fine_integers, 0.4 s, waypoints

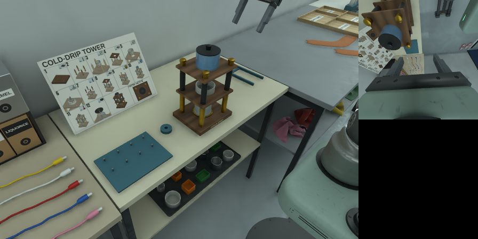R 454 29 424, 1 50 -87, -100 0 -1, 80. Base. Camera 28 672 690, 57 -49 -66, -65 -76 1
45380,2921,42379,-19271,19229,4992,8010,0,0,0

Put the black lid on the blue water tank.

45168,2975,42378,-19198,19244,5165,8010,2,32,0
